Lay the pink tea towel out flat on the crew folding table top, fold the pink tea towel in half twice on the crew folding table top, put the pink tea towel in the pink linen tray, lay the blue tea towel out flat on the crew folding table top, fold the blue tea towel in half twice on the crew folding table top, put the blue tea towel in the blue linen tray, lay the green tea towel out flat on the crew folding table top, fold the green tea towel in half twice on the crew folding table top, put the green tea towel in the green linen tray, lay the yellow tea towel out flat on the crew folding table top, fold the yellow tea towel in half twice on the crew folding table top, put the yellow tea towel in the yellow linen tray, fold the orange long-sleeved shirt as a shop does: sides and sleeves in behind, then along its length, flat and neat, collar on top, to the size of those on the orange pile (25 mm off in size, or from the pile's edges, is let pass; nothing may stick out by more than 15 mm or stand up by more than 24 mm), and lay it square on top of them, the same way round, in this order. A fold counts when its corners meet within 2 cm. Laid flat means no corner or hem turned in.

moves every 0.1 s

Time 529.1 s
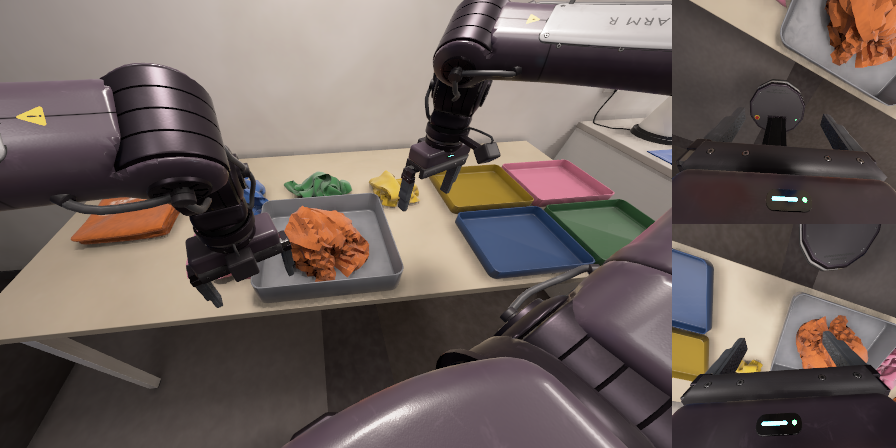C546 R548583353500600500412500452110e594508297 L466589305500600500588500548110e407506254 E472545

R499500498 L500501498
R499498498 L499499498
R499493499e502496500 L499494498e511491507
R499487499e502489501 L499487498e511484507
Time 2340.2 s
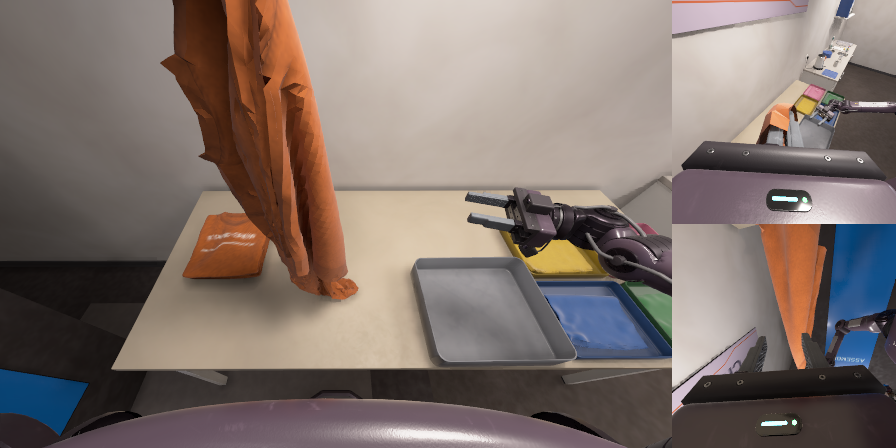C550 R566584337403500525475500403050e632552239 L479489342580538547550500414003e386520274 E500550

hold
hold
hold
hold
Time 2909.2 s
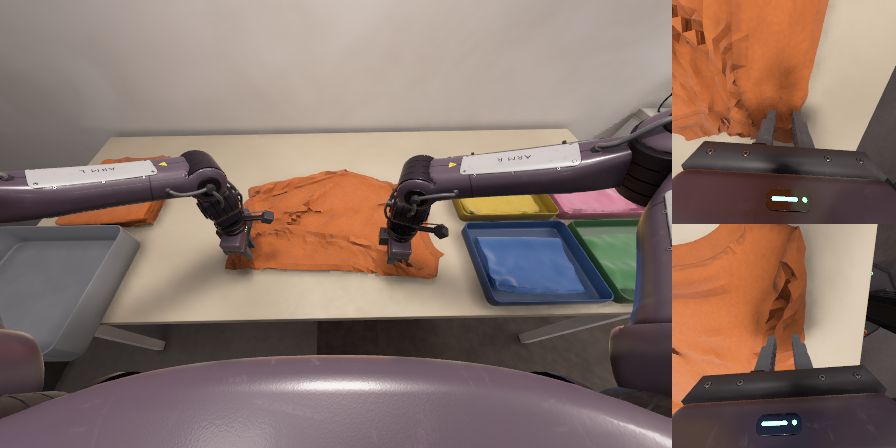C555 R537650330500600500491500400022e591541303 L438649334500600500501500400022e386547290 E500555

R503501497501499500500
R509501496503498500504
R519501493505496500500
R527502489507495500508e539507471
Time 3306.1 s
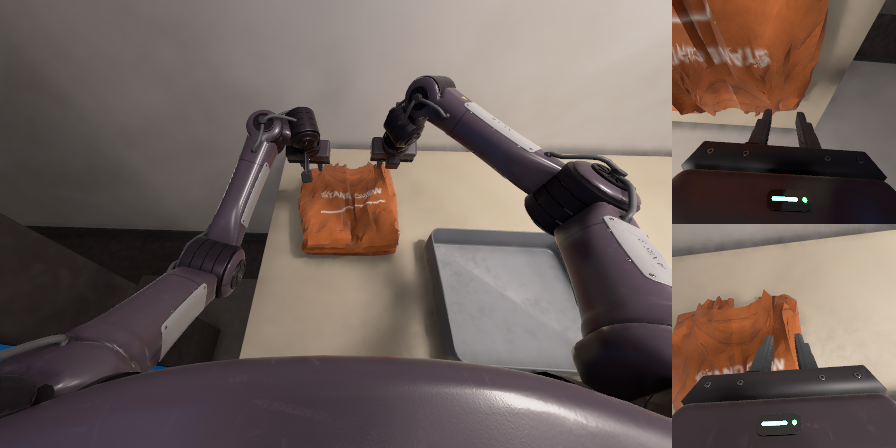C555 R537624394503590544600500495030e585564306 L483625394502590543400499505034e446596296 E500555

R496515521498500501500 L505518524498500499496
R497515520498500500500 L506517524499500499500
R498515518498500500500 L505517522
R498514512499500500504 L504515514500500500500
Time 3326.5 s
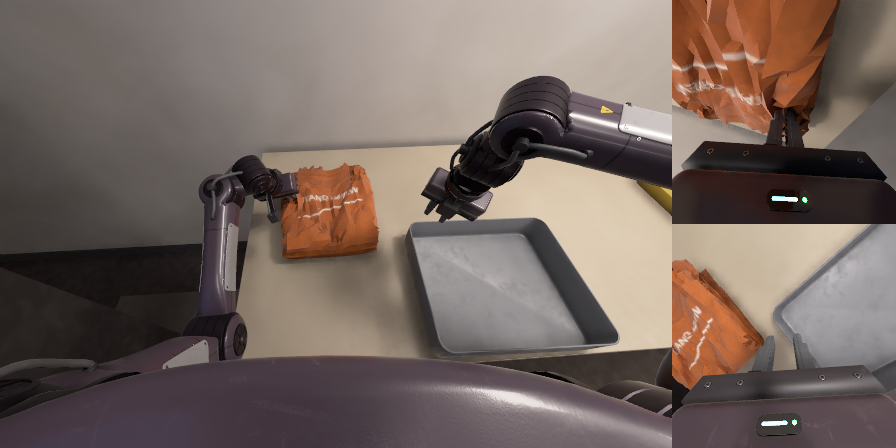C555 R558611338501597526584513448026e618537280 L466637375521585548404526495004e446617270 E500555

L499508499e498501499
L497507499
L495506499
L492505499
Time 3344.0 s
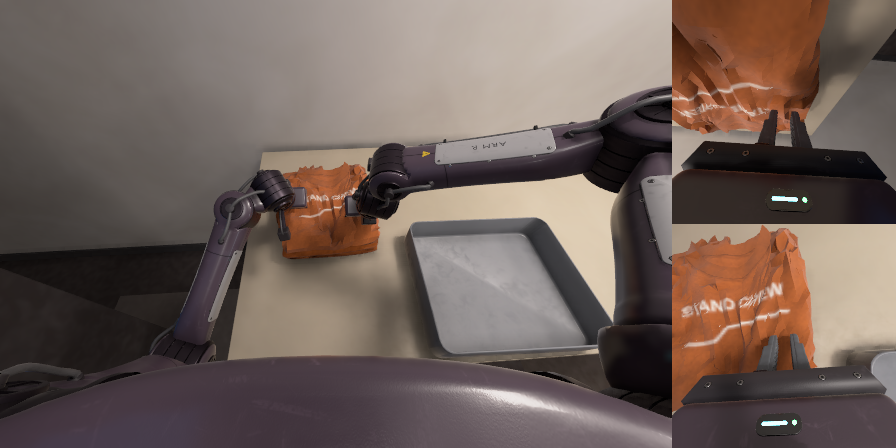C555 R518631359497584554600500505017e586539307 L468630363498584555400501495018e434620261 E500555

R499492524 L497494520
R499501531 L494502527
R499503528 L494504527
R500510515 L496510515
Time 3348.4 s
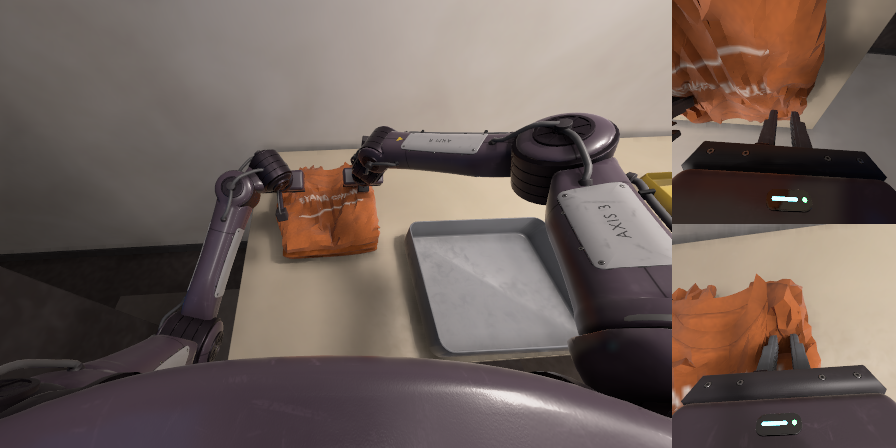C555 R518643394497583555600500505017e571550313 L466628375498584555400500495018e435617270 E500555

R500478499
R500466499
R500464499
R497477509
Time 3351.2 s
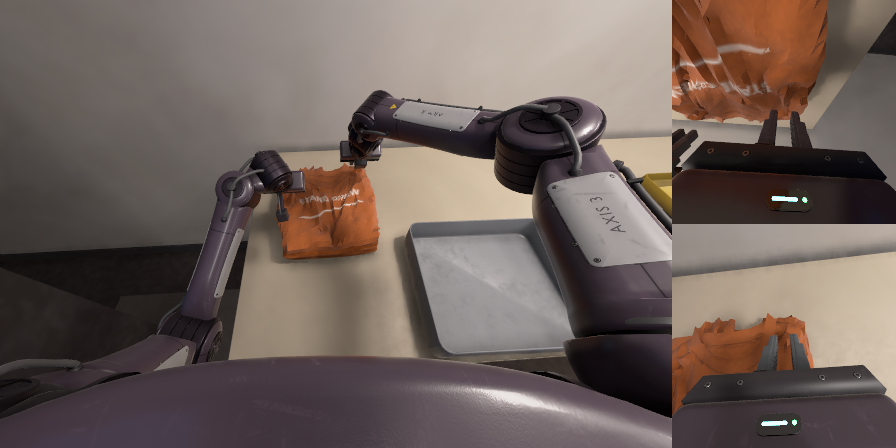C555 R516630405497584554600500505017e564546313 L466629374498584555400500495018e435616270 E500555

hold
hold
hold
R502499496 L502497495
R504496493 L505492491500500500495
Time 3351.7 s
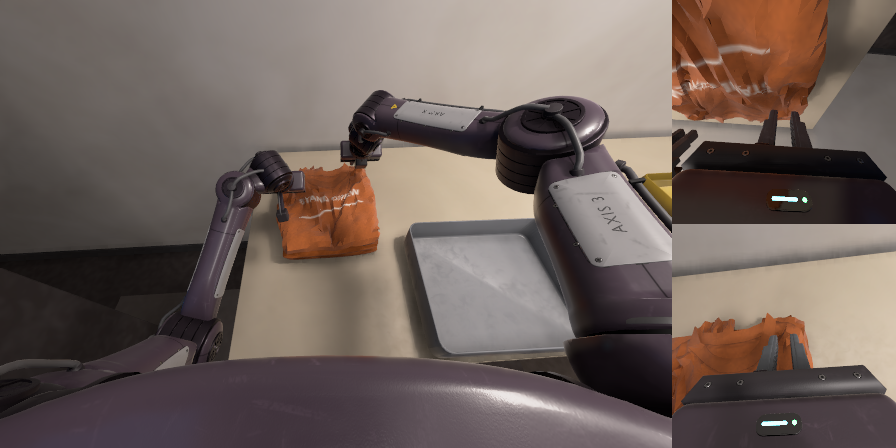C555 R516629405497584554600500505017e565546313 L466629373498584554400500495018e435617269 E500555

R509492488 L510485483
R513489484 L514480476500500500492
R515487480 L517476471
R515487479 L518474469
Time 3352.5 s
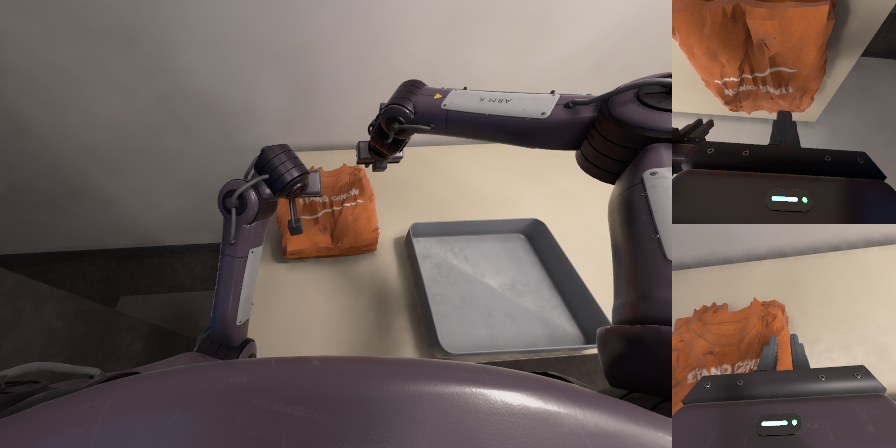C555 R526619391497584555600500505017e584537307 L478609353498583555400501495000e452620262 E500555

R517490474497503501500 L512482478
R519492469496505502503 L508487485
R521496463494507502500 L504494492
R521498460493508503500
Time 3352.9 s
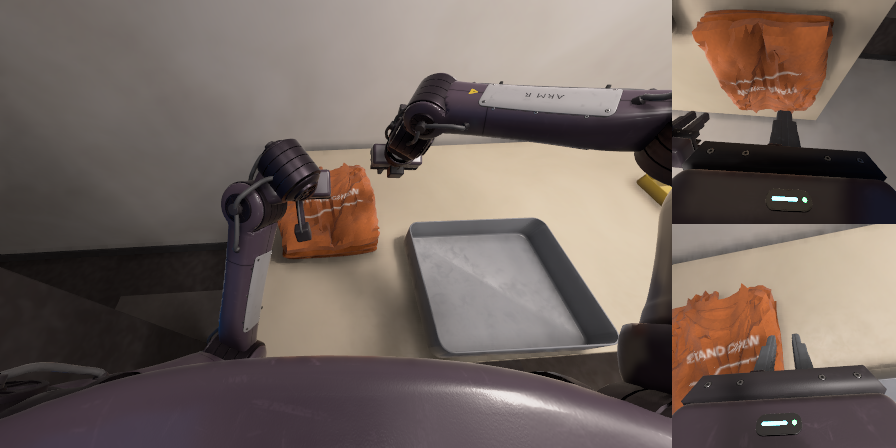C555 R535614377498587550600503498022e594533301 L483601345498584555400501495000e455619262 E500555

R521499460493509504500 L499501500
R523499460493509503503
R524499459492509503500e522496480
R523498459492509504504e522496478
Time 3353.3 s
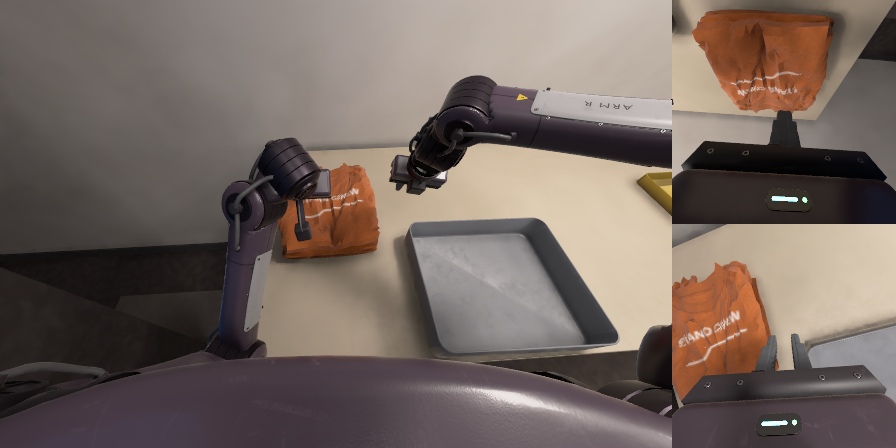C555 R546613360499591541599508485020e606532293 L483601345498584555400501495000e456619262 E500555

R523497460492509504500
R523497462492509503500
R521497464493509503500
R519497466493508503500
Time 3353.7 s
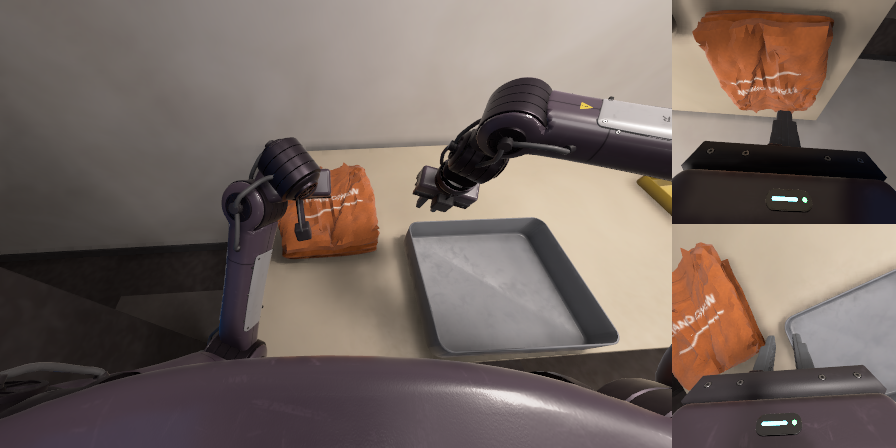C555 R555612344499595531595511470024e616533282 L483601345498584555400501495000e456619262 E500555

R514498474495506502500e511499482
R507499483497503501505e505495490
R502500492
hold
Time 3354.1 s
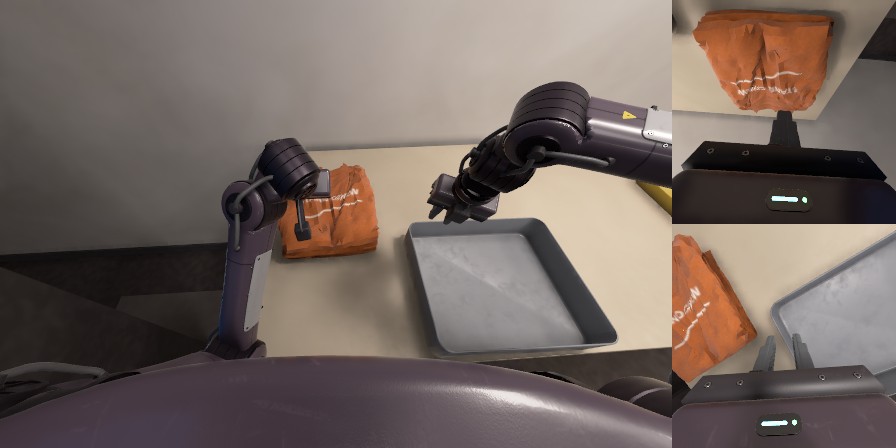C555 R560611336498596527593511465024e620533276 L483601346498584555400501495000e455619262 E500555

hold
R499500499500500500504
R499500499500501500497
hold
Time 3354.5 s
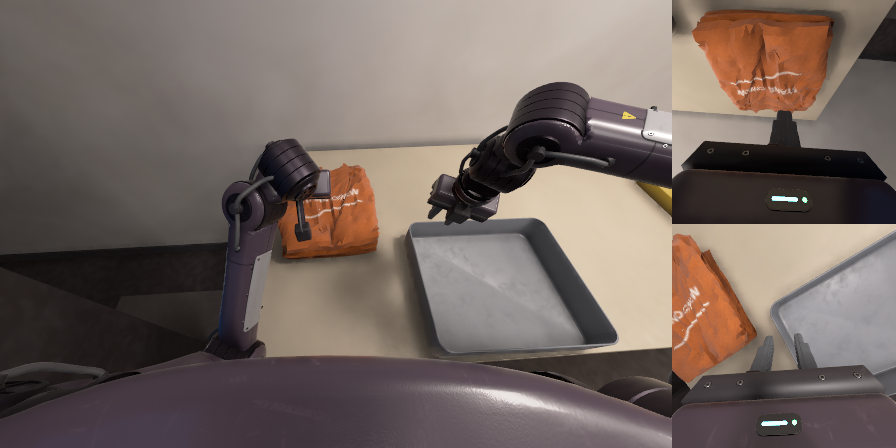C555 R560611336498596526593511464026e620533276 L483601345498584555400501495000e455619262 E500555

hold
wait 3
L498501499
L498502499
R498501500
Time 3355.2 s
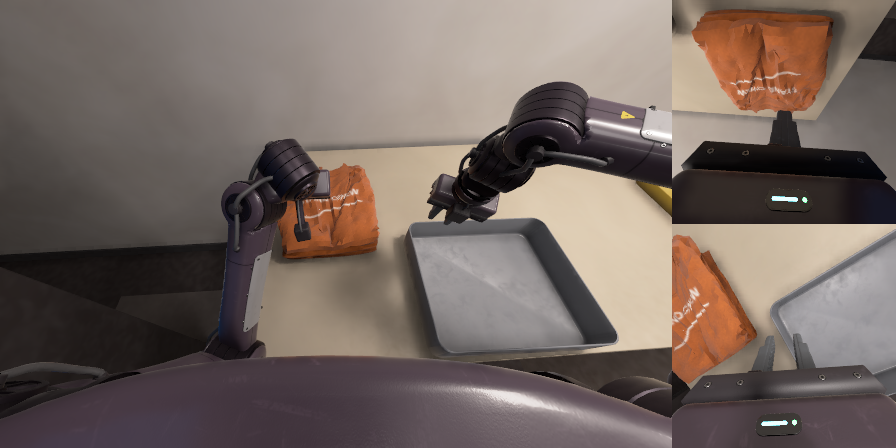C555 R560611336498597526593511464026e620533276 L483602345498584555400501495000e455619262 E500555

hold
R499500499
hold
L502501499
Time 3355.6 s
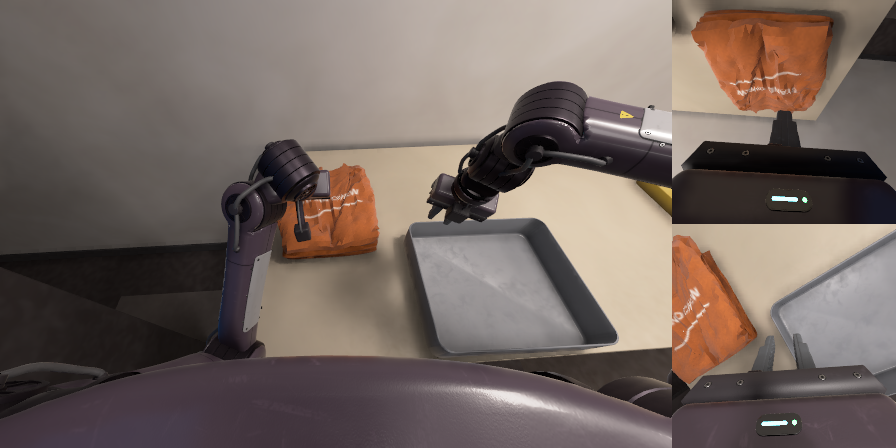C555 R560611336498597526593511464026e620533276 L483602345498584555400501495000e455620262 E500555

L507501499
L516501500
L524500500e501495517
L528499501e499494521
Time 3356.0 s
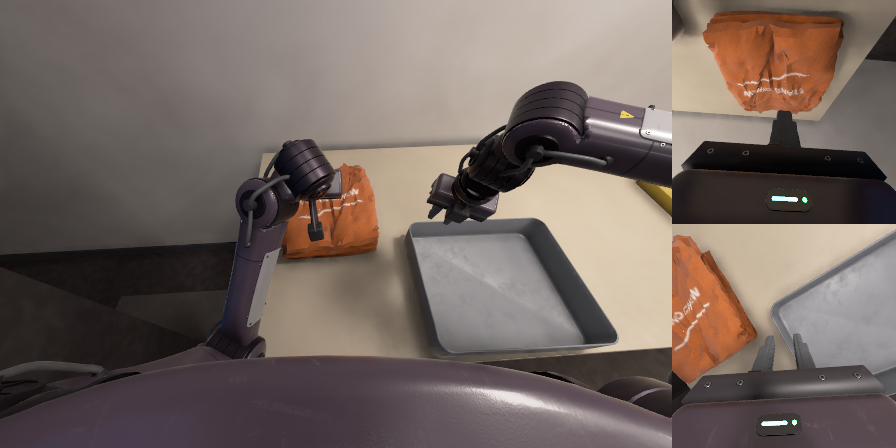C555 R560611336498596526593511464026e620534276 L488602346498584555400500495000e455619265 E500555

L527499501500500500500e502493519
L519500500
L510501499
L504501498
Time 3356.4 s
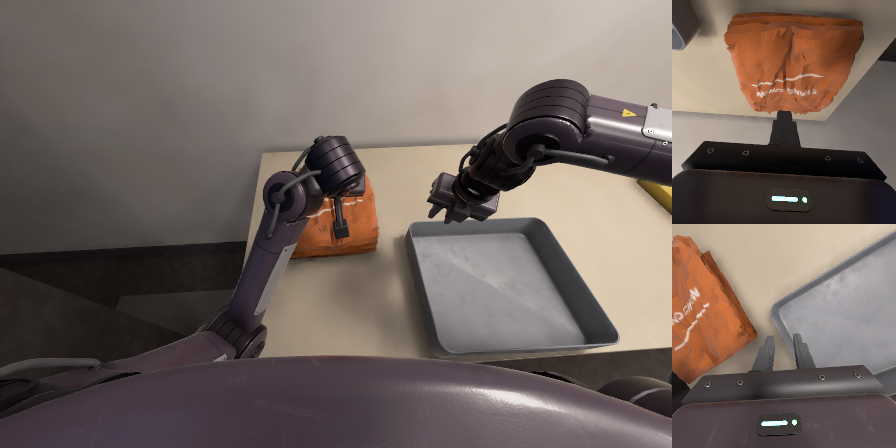C555 R560611336498597526593511464026e619533276 L499601346497584555400500495000e454616270 E500555

hold
hold
hold
B500496499
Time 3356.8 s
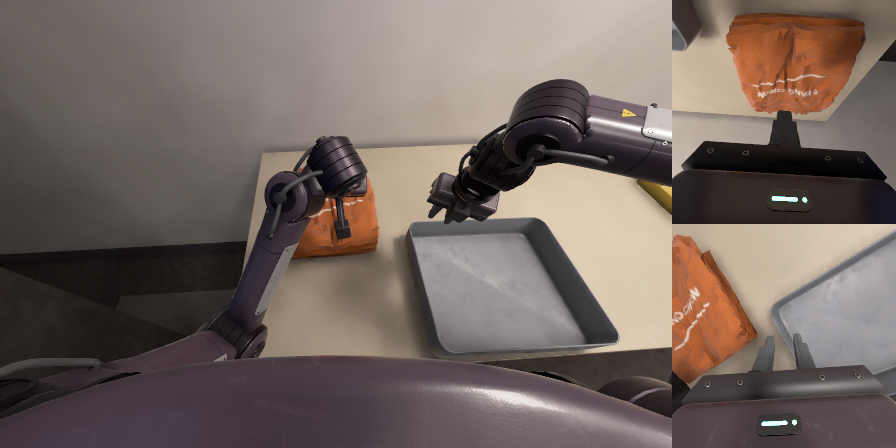C555 R560611336498597526593511464026e619533276 L499601346498584555400500495000e455616270 E500555

B499486495
B498473491
B498467488
B498469489
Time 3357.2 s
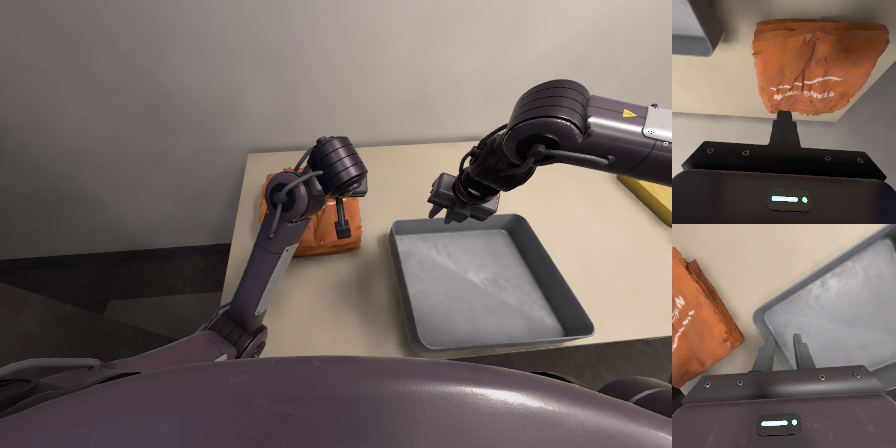C555 R560611336498596526593511464026e617533277 L499601346498584555400500495000e453616270 E500555

B499480493
L494501500 B500493496
B501500492
B501501483
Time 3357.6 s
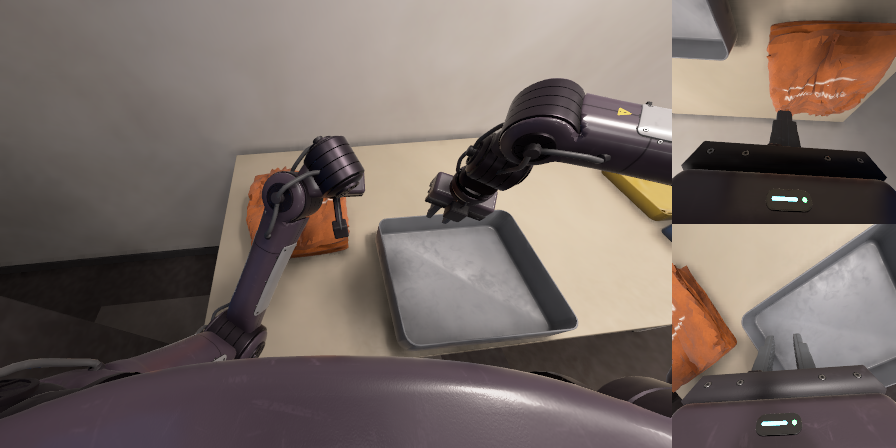C555 R559610336499597526593511464026e619533278 L498601347498584555400501495000e455616270 E500555

B502500473
B503499463
B503498453
B503497446
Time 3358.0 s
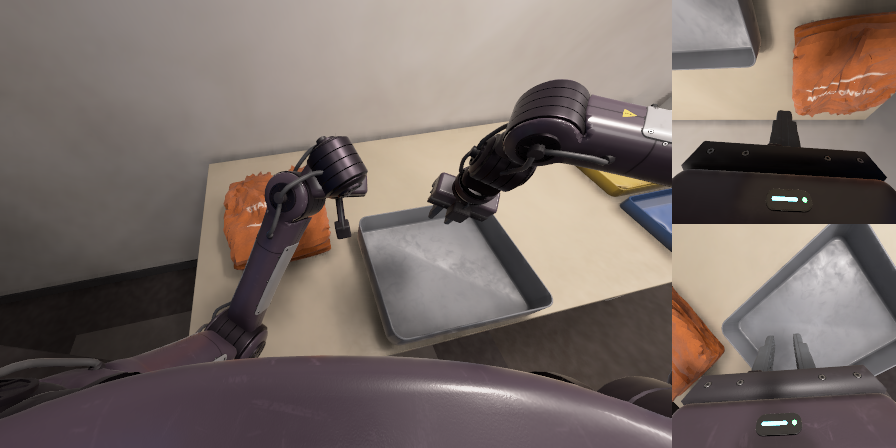C555 R560611336498597526593511464026e618533278 L499601346497584555400500495000e453616269 E500555

B504498440
B505498434
B505497428
B505497424
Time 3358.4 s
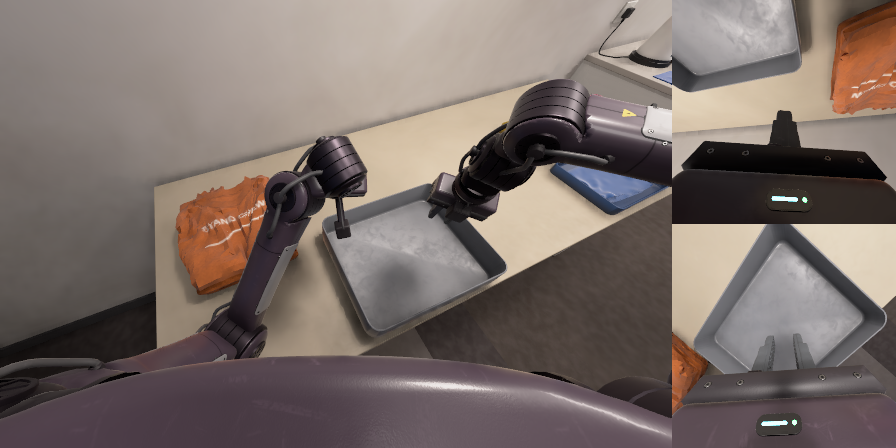C555 R560611336499597526593511464026e620533276 L499601346498584555400500495000e455616270 E500555

B505497422
B505497421
B505497420
B505497421
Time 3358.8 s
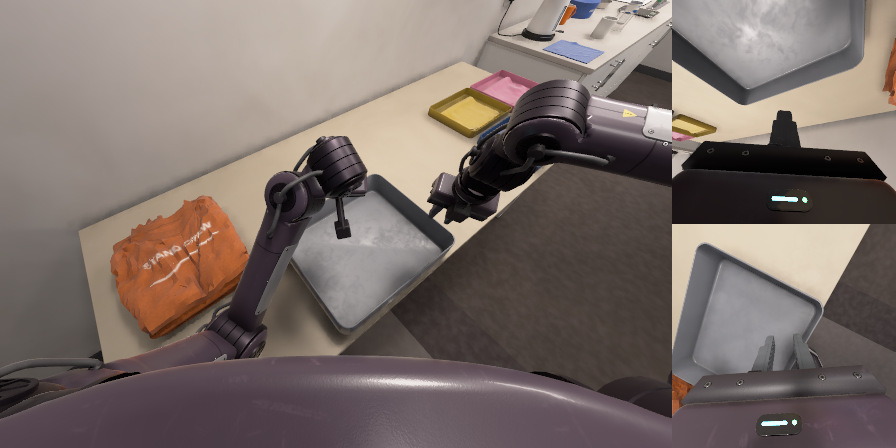C555 R560611336498596526593511464026e618533279 L499601346498584555400500495000e453616269 E500555

B505497424
B504497428
B504497432
B504498438
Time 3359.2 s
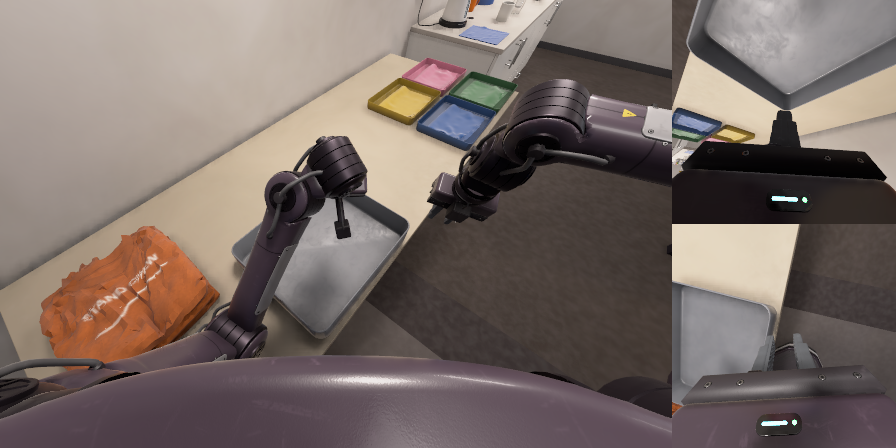C555 R560611336498597526593511464026e620533276 L499601346497584555400500495000e455616270 E500555

B504498445
B503498453
B502498462
B502499471
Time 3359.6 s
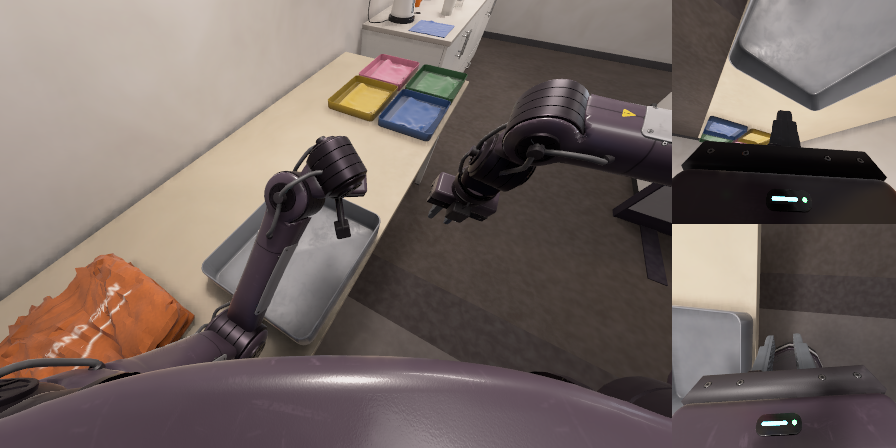C555 R560611336498597526593511464026e619533277 L499601346497584555400500495000e454616270 E500555

B502500480
B501500490
hold
hold
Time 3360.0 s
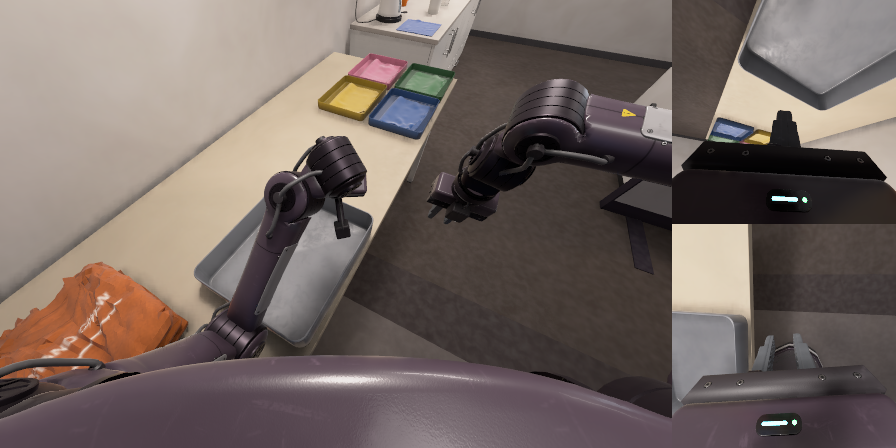C555 R560611336498597526593511464026e619533276 L499601346498584555400500495000e455616270 E500555

hold
hold
hold
L499500500
L499500502502500499500
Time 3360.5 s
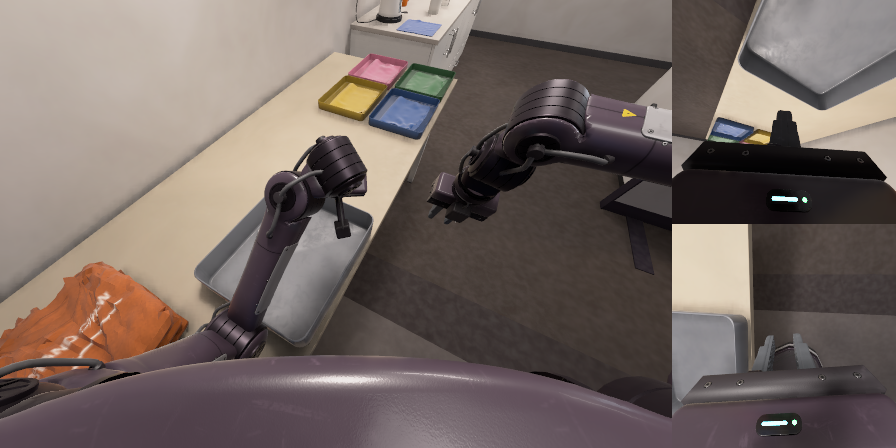C555 R560611336498597526593511464026e619533276 L499601346498584555400500495000e455616271 E500555

L499499505504500499500
L499499508506501499500
L499498510508501498500
L499497512509501498500
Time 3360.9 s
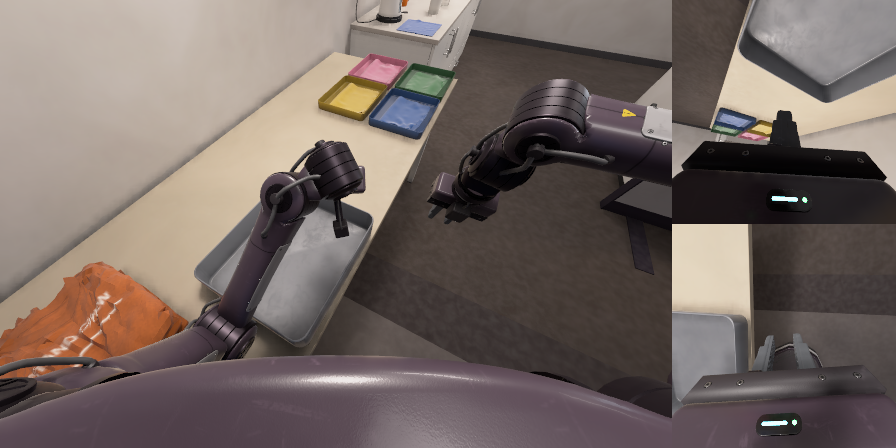C555 R560611336498597526593511464026e619533276 L499600351500578563400503496000e450616272 E500555

L500496513510502497500
L501496514511504496500
L501496514511505496500
L501498514510506496500
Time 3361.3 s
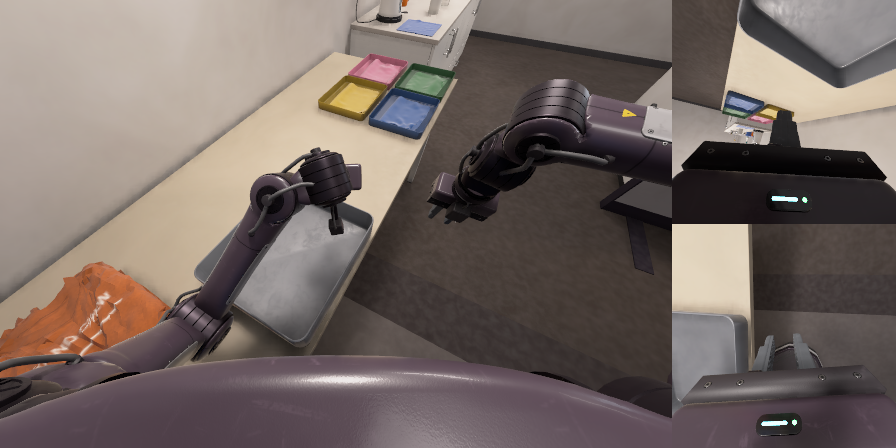C555 R560611336498597526593511464026e620533276 L500598357508567574400508503000e438614276 E500555

L501499512510507495500
L501501509509508494500e469488509
L500503507507510494500e469486508
L498507503504511495500e466484506
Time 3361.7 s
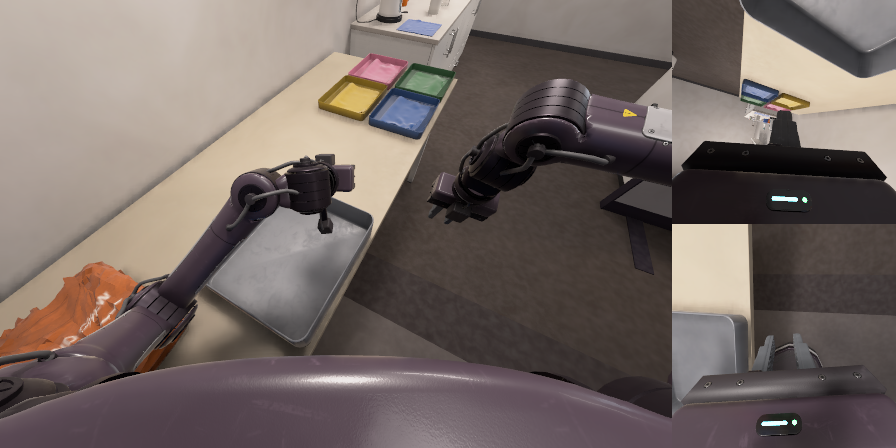C555 R560611336498597526593511464026e620533276 L501598361520557579402514515000e423608280 E500555

L494511499501511495500e464481503
L490516495497512495500e463478501
L485520491494511495500e462475500
L479523486490510496500e461471498
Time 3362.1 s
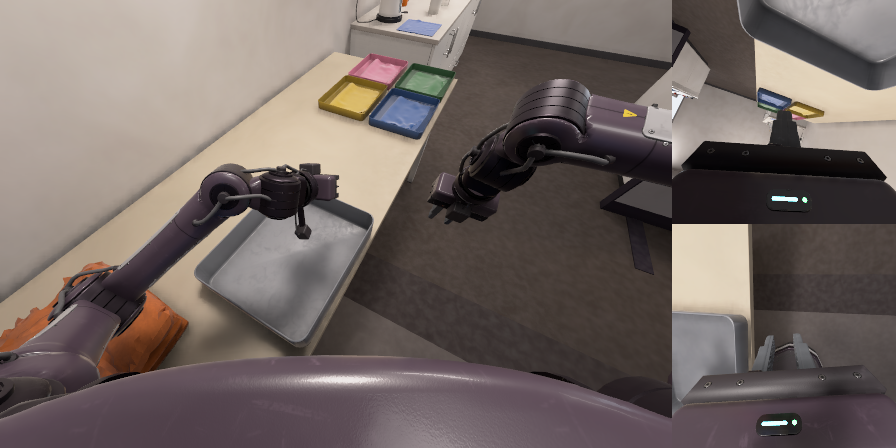C555 R560611336498597526593511464026e620533276 L496606359539558571408523531000e405598280 E500555

L472526481486508496500e461467495
L465526476482506497500e462464491
L458526471478503497500e465463488
L452524467476500498500e467461484
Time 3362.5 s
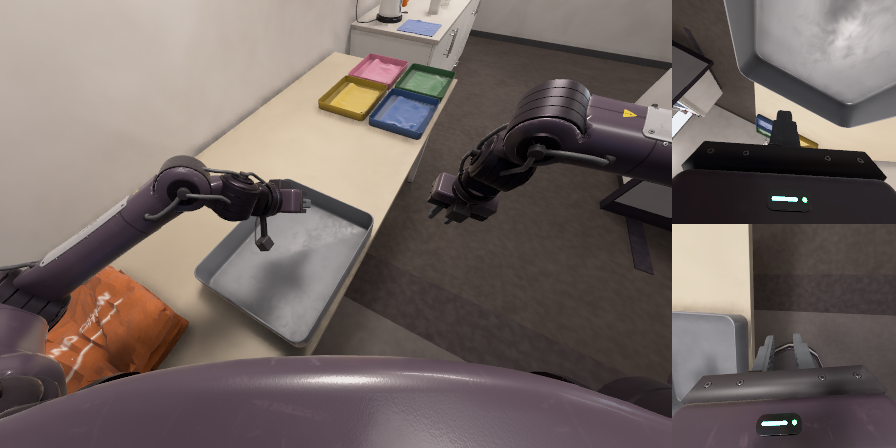C555 R560611336498597526593511464026e620533276 L480617348547573549412537529000e388583275 E500555

L446521463474497498500e469461480
L442515460472493499500e473461477
L439511459472488500500e477463474
L436506462475485501500e481464471
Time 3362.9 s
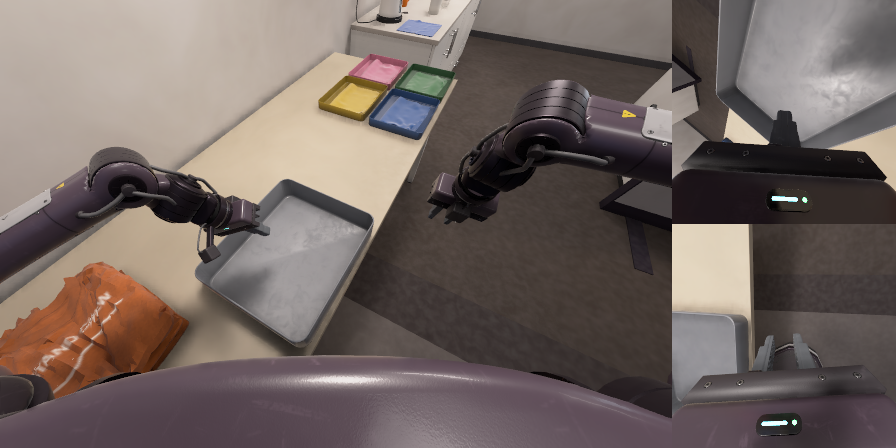C555 R560611336498597526593511464026e620533276 L454623331543587523410545500000e375566263 E500555

L432503466478483503500e484467468
L429500471482481505500e488469467
L427499476487479507500
L425498479491479509500
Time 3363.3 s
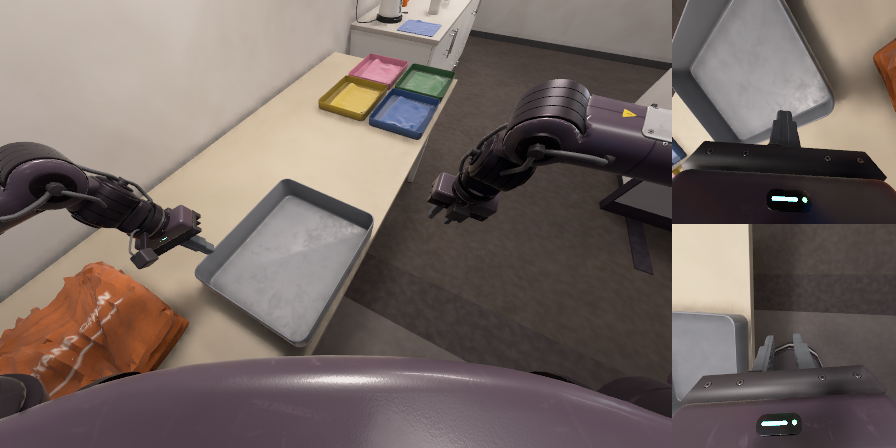C555 R560611336499597526593511464026e620533276 L423622320531594512413534463000e370552247 E500555

L425497480494480511500
L425496479496480512500e500480467
L428494477498481512500e503483467
L433492475499483511500e505485469
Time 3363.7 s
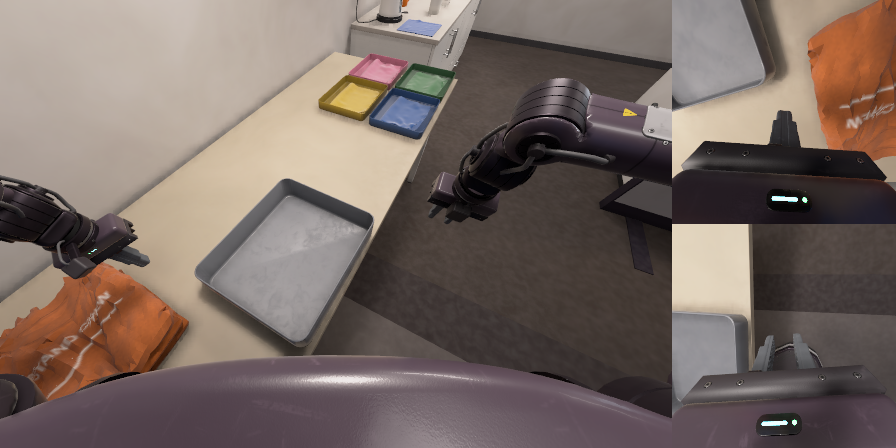C555 R560610336499597526593511464026e620533276 L391619310511598514424518437000e370541231 E500555

L439491472498484510500e506486472
L445491471498485510500e507487475
L452490471499486509500e507489477
L459490472499488508500e507491479
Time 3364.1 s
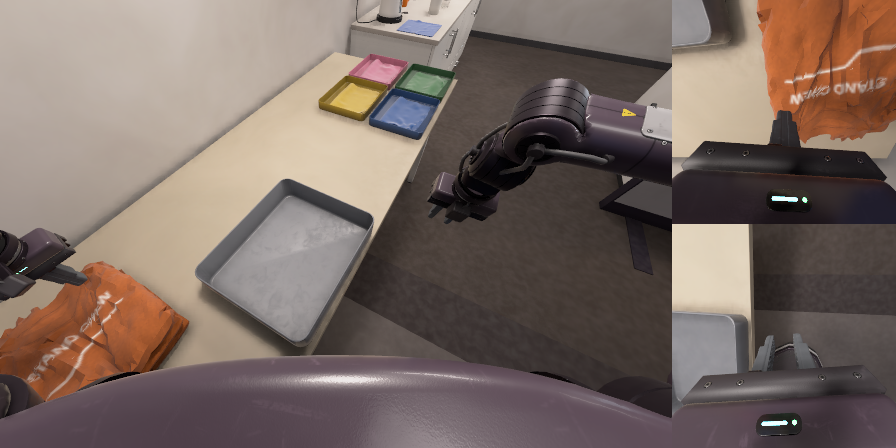C555 R560611336499596526593511464026e620534276 L367615298495599512438507422000e373536218 E500555

L466492473499489506500e507492482
L472494475499490505500e507495485
L478493479499492505500
L484495483499494504500
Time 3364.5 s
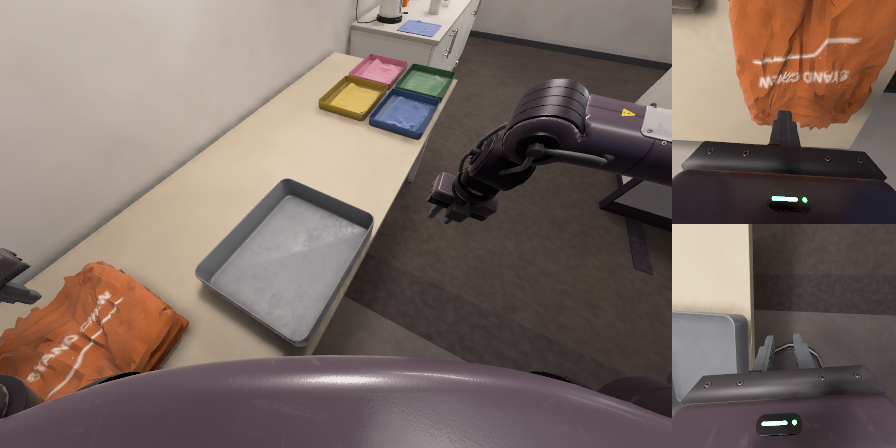C555 R560610336499597526593511464026e620533277 L356612288486599509449501414000e377533211 E500555

L489497488499496502500
L494499492
L498499496500499501500
hold
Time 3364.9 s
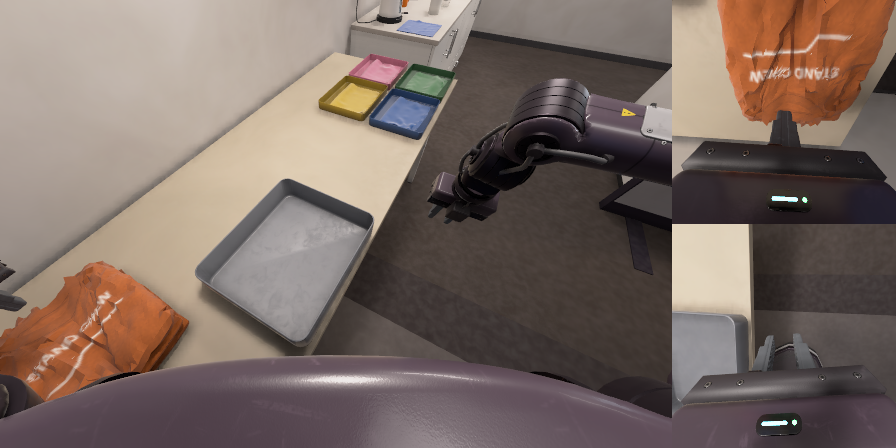C555 R560611336499597526593511464026e620533277 L353611286485598508452500412000e378531209 E500555

hold
hold
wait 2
L503501499
hold
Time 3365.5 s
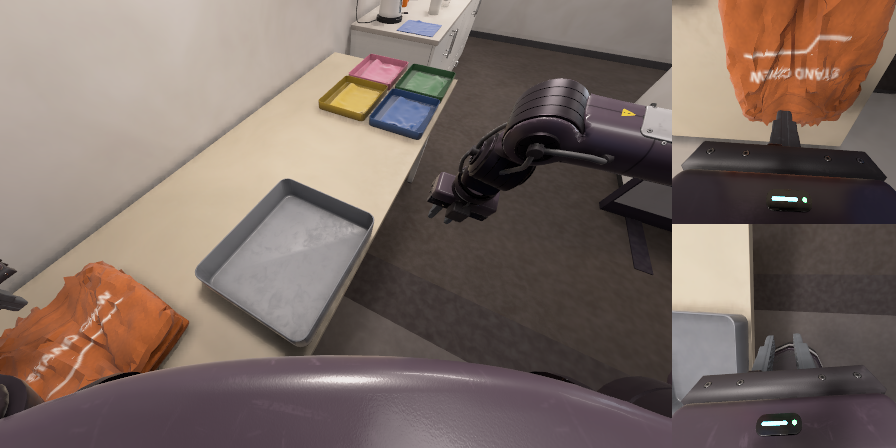C555 R560611336499597526593511464026e620533277 L353611286485598508452500412000e378531209 E500555

L502500499
hold
hold
L497501499
L491503499500500499514e499496504
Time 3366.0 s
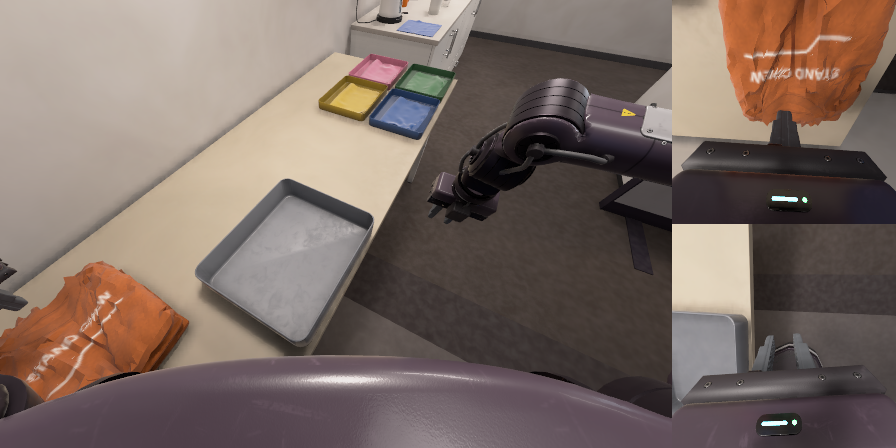C555 R560611336499597526593511464026e620533277 L353611286485598508452500412000e378531209 E500555

L481506498499500498507e499490509
L473508497499500498508e499485514
L467510497499500498500e498485517
L464510497499501498495e496492519
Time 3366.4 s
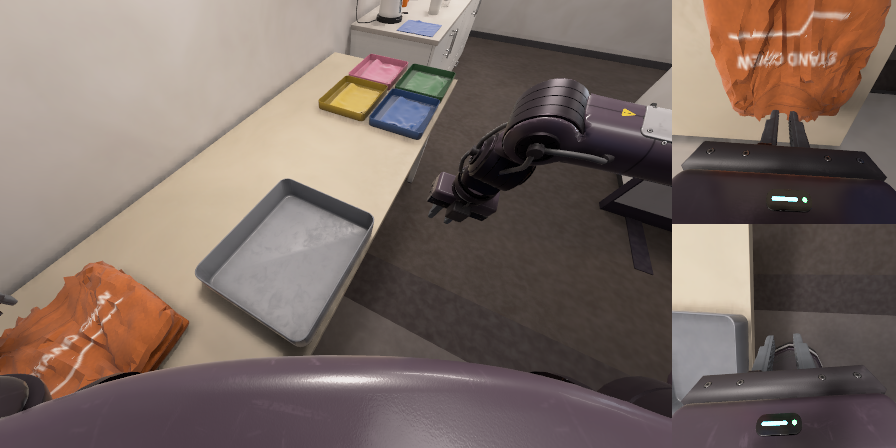C555 R560611336499596526593511464026e620533277 L342614285488599507452500412014e377526215 E500555

L463509497499501498500
L463509497499500498507
L465509498
L469508498499500499500
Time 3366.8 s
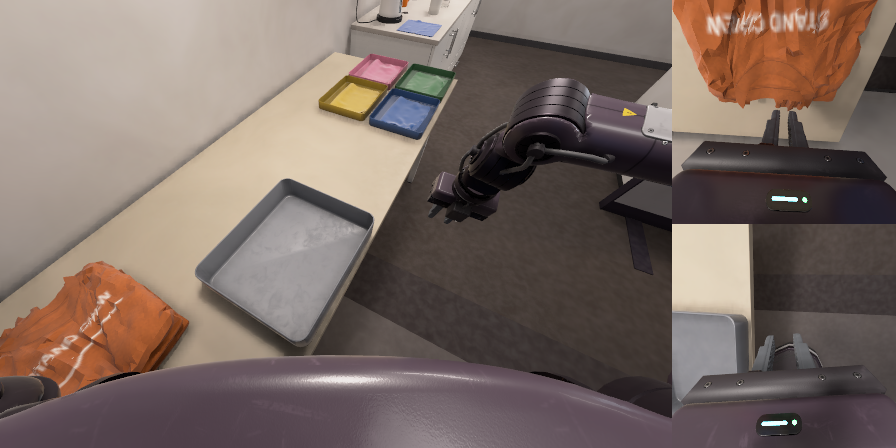C555 R560610336499596526593511464026e621533276 L325618284491599505452500413011e374529223 E500555

L479506498499500499500
L489504498
L497501498500500500500
L500500499
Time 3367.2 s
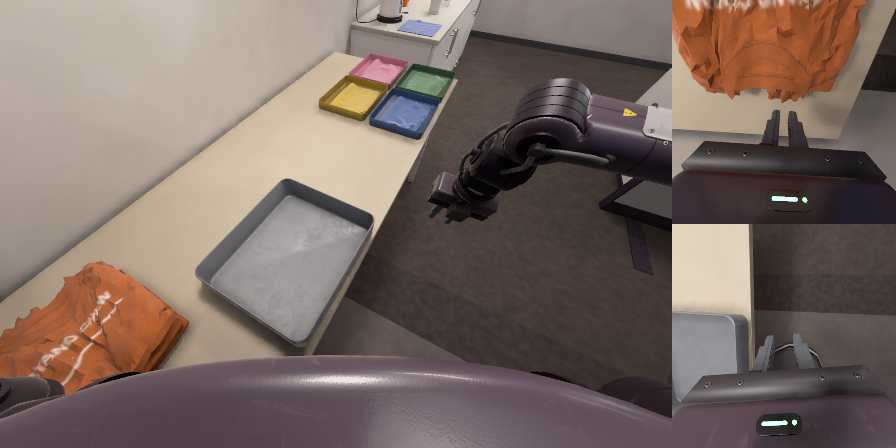C555 R560610336499597526593511464026e621533276 L319620284493600504451500413011e372532228 E500555

L501500499
hold
hold
Le501495502
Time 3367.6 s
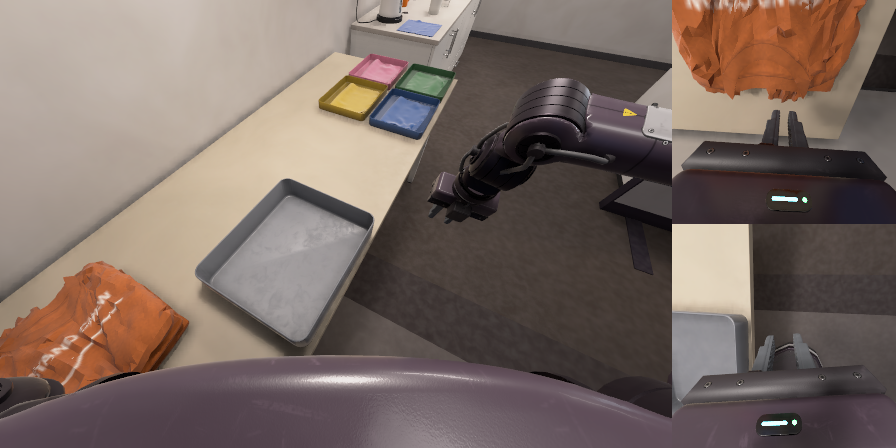C555 R560610336499597526593511464026e621533276 L319620284493600504451500413011e372532228 E500555

L501500499e502490504
Le503487505
Le503486506
Le504485507
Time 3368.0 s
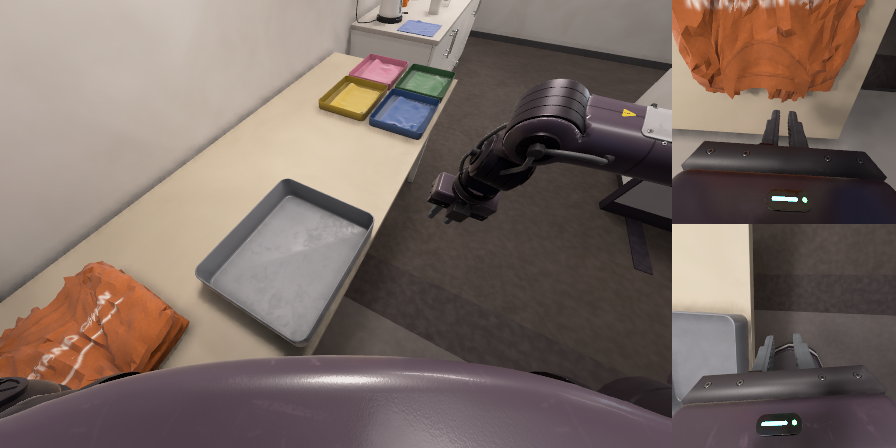C555 R560611336499597526593511464026e621533276 L319620284493600504451500413011e373527230 E500555

Le504485507
Le505486508
Le505485508
Le505486509
